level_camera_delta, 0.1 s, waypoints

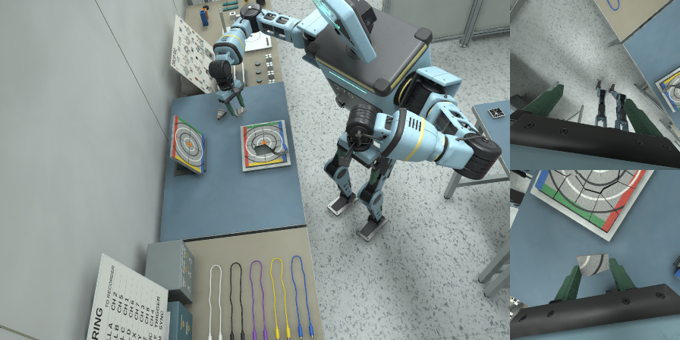R -265 1228 1227, 17 97 -16, -67 0 -74, 51. L 159 986 685, 0 100 0, -65 0 76, 110. Base. Camera 2158, -12 80 58, 99 15 0

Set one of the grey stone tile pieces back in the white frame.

R571501446501436499491 L499499500499500501500 B500500500
